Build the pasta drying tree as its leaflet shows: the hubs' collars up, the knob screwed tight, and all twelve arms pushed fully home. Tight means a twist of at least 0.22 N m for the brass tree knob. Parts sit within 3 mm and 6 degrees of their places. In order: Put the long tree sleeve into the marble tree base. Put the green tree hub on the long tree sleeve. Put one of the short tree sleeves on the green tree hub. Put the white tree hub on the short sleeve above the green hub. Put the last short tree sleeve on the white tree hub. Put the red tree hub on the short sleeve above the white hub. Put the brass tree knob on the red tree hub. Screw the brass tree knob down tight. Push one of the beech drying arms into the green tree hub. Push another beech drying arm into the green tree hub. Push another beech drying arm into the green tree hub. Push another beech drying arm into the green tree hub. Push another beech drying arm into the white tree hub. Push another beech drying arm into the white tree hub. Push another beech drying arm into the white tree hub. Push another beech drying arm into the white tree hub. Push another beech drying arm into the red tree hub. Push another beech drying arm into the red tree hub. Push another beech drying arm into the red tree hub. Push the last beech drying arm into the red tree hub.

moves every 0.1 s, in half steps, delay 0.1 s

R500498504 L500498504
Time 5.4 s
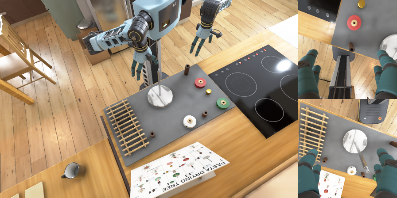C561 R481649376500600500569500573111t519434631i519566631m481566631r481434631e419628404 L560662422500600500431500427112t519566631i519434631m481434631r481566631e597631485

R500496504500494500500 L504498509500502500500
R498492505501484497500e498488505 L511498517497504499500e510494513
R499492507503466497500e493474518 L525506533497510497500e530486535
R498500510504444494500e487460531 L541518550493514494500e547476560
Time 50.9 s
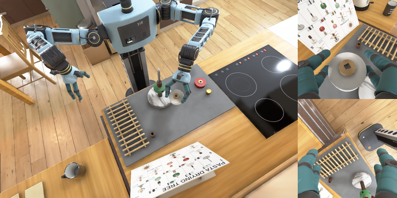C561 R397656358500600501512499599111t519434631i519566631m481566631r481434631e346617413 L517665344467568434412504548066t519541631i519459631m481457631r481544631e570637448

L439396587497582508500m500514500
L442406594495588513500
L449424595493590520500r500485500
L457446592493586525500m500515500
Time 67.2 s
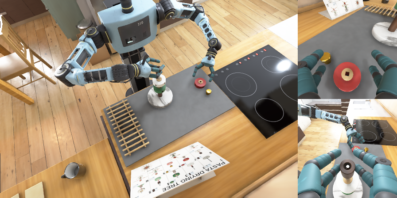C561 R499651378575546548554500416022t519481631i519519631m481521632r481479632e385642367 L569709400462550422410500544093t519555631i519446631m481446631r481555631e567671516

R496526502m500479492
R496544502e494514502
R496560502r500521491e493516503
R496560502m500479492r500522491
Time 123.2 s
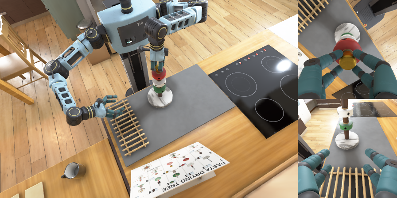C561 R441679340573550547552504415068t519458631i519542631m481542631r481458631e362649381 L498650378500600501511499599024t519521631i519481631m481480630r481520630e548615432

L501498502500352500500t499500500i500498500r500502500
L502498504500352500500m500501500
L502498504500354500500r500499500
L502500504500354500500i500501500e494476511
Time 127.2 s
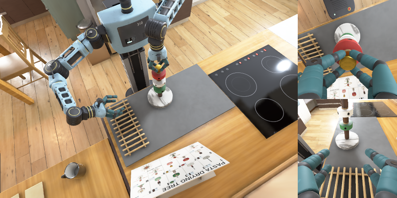C561 R441679340573550547552504415068t519458631i519542631m481542631r481458631e362649381 L498651378500600500600500497005t520511628i519489628m481489629r481513629e534590446

L502500504500622500500
L502500504500602500500i500529482m500530481r500468481
L502500504500566500500r500469481
hold
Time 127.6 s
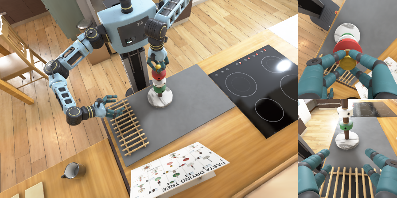C561 R441679340573550547552504415068t519458631i519542631m481542631r481458631e362649381 L498651378500600500583500445004t520510628i519490629m481489629r481512629e538593444

Lt499484492i500528483m500529482r500470482
hold
Li500527484m500528483r500471483
L502500504501506502500t498485493m500528484e497498499
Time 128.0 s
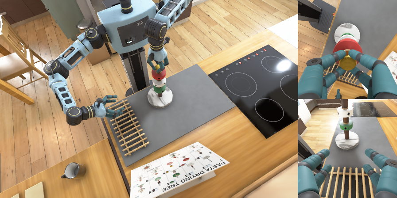C561 R441679340573550547552504415068t519458631i519542631m481542631r481458631e362649381 L498651378501600500579500438004t520509628i519490629m481489629r481512629e539594443

L502500504501542502500i500527485m500527484r500471484
L502500504500582500500i500526485r500472484
L502500504500614500500m500527484
L501500502500628500500
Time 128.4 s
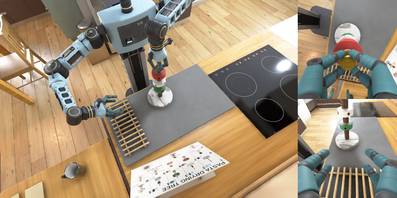C561 R441679340573550547552504415068t519458631i519542631m481542631r481458631e362648381 L498651378500600500559500420004t520510628i519490629m481489629r481512629e540595443

L501500502500632500500t499486493i500525486m500526485r500473485
L501500502498626501500m500525486e515526485
L501500502498592501500t499487494i500524487r500474486
L501500502500552500500
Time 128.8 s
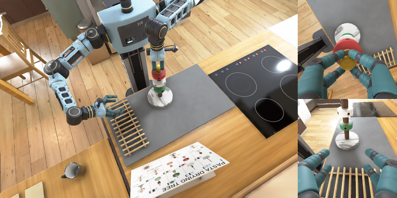C561 R441679340573550547552504415068t519458631i519542631m481542631r481458631e362648381 L498651378500600500492500400004t520509628i519489629m481489629r481512629e543599440

hold
Lt498488494i500523487m500524487r500475487
hold
hold
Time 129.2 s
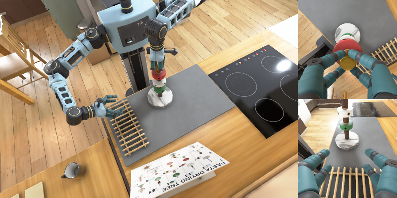C561 R441679340573550547552504415068t519458631i519542631m481542631r481458631e362649381 L498651378500600500477500403004t520509628i519489629m481489629r481513629e544600440

L499500503500538500500t498489495i500522488m500523488r500476488
L499500503500576500500
L499500503501606502500
L499500503501618502500
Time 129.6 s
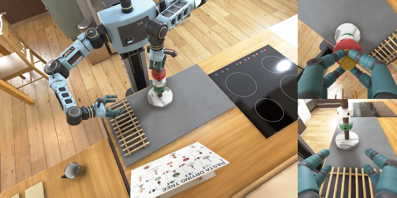C561 R441679340573550547552504415068t519458631i519542631m481542631r481458631e362649381 L498651378500600500455500411004t520509628i519489629m481489629r481513630e544601439

L499500503498622501500e511524489
L499500503498618501500
L499500503500586500500i500521489m500522488r500477488
hold
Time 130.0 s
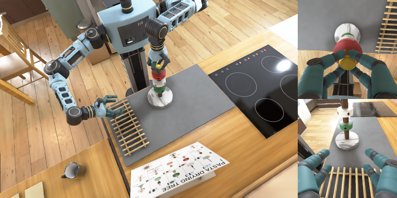C561 R441679340573550547552504415068t519458631i519542631m481542631r481458631e362649381 L498651378500600500410500457004t520509628i519489629m481489630r481513630e546605437

L499500503500520500500t499491496i500520490m500521489r500478489
Lm500520490
hold
Li500519491m500519491r500479490
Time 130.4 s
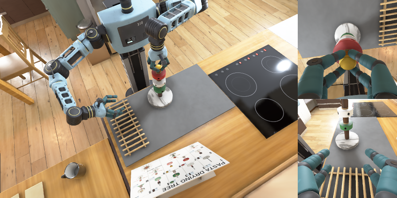C561 R441679340573550547552504415068t519458631i519542631m481542631r481458631e362649381 L498651378500600500405500469004t520509628i519489629m481489629r481513630e546607437

L499500503500520500500t498492497i500518491m500518491r500480491
L499502503500552500500t498493497
L499502503500566500500i500518492m500517492r500481491
L499502503500550500500t498494497i500517492m500516492
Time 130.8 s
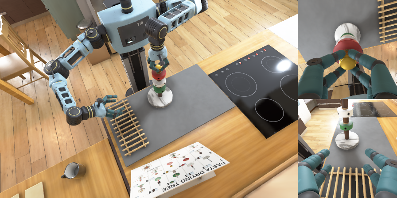C561 R441679340573550547552504415068t519458631i519542631m481542631r481458631e362649381 L498650378500600500401500483004t521508628i519489629m481490629r481513630e547607436

L499502503500528500500t498495498i500516493m500515493r500483492
Li500515493m500514493
Lt498496498m500513494r500484493
Li500514494
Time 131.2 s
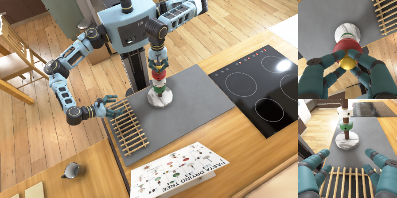C561 R441679340573550547552504415068t519458631i519542631m481542631r481458631e362649381 L499651378500600500400500499004t521508628i519488630m481490629r481513630e547608436

Lt498497499m500512495r500485494
L499500503t498503501i500506498m500504498r500493497
Lt498515503i500491501m500489501r500508500
L499498503t498522503i500480502m500478502r500518501
Lt498524502i500478501m500476501r500520501
Lt499516501m500480501
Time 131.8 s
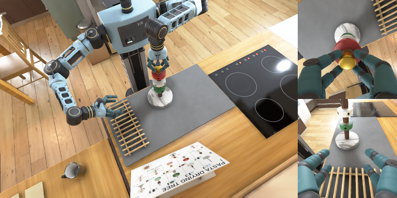C561 R441679340573550547552504415068t519458631i519542631m481542631r481458631e362649381 L498650378500600500400500500030t519524631i519478631m481478631r481523631e547608436

Lt499507500i500492500m500492500r500508500
L502500506t500501500i500498500r500502500
Lm500501500
R502494504e503490497 L500496504e498492501
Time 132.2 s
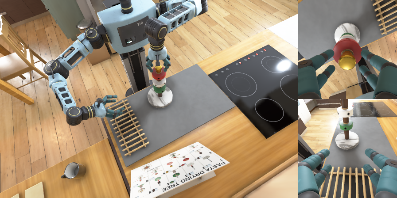C561 R441679340573550547552504415068t519458631i519542631m481542631r481458631e362649381 L498650378500600500400500501051t519534631i519466631m481466631r481533631e547608436

R501482502e503478497 L500482504e498480501
R501464502e503462497 L502464504e497464499
R500446504e503452497 L502446504e497452499
R500432504e503444497 L502434504e496444500
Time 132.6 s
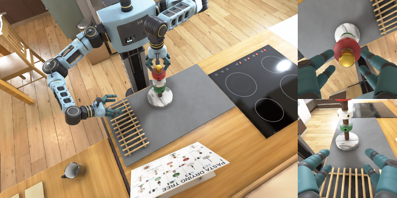C561 R441676340573550547552504415068t519458631i519542631m481542631r481458631e362646381 L498647378500600500400500501050t519533631i519467631m481466631r481533631e547606436

R502434504e503444497 L502436504e495444498
R502440504e503446497 L500440504e497446497
R502444504e503448497 L502444504e499446498
R502444504e503446497 L502446504e499446498
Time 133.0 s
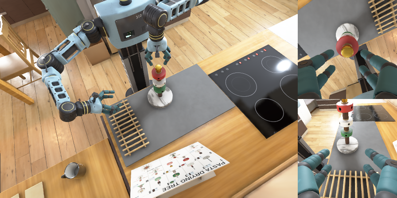C561 R441664340573550547552504415068t519458631i519542631m481542631r481458631e362634381 L498636378500600500400500501050t519533631i519467631m481466631r481533631e547594436

R502450504e503448497 L502452504e501448497
R502466504e503458497 L502466504e501460497
hold
hold
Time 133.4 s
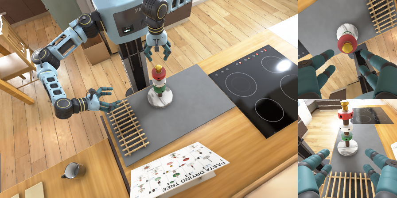C561 R441658340573550547552504415068t519458631i519542631m481542631r481458631e362628381 L498630378500600500400500501050t519533631i519467631m481466631r481533631e547588436

hold
hold
L500498504
hold
Rt500499500r500499500
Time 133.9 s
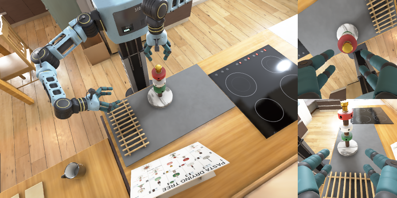C561 R441658340573550547552504415068t519458631i519542631m481542631r481458631e362627381 L498629378500600500400500501050t519533631i519467631m481466631r481533631e547587436

Rt500495501i500504501m500504501r500495501
Rt500488501i500512501m500512501r500488501
Rt500482501i500519501m500520501r500481501
Rt500483499i500520499m500520499r500481499
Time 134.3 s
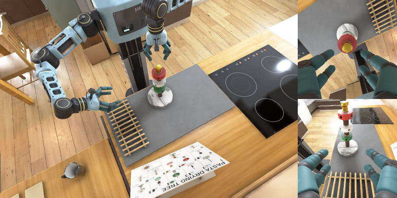C561 R441658340573550547552504415082t519450632i519549632m481549632r481451632e362627381 L498629378500600500400500501050t519533631i519467631m481466631r481533631e547587436

Rt500487499r500486499
hold
Rr500497499
hold
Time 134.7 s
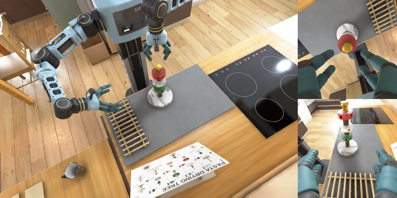C561 R441658340573550547552504415111t519434631i519565631m481565631r481435632e362627381 L498629378500600500400500501050t519533631i519467631m481466631r481533631e547587436

R500500504499500503500 L504498505498500501500
R498508510493500509500 L516498513496504502500
R494524518486502519500t500507500i500493500m500492500r500507500 L535498522491510504500
R491552530477502534500t500512500i500488500m500488500r500512500 L564502538485518506500
R485580541466504549500m500488500r500512500 L592508552478526509500t500507500i500493500m500493500r500507500
